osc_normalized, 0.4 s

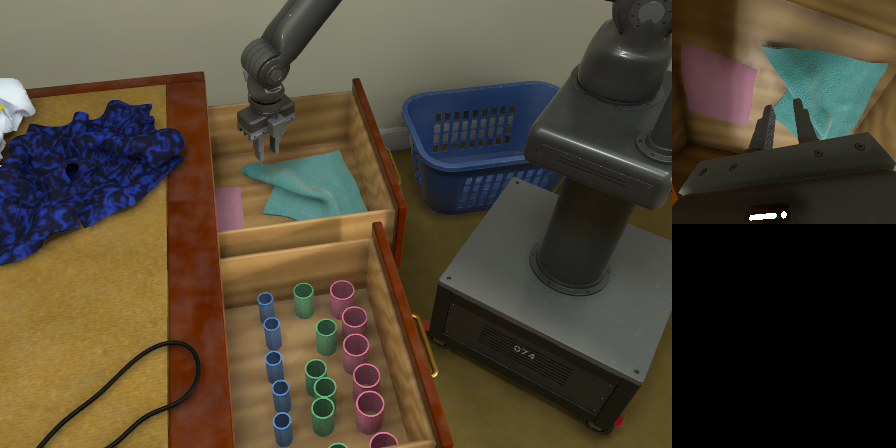R 611 407 115, 10 -2 -99, -26 -97 0, 28. Camera -87 1171 977, 39 -57 -73, -83 -56 0

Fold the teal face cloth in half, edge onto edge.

[-0.142, 0.199, -0.115, 0.072, 0.083, -0.936, 0.44]
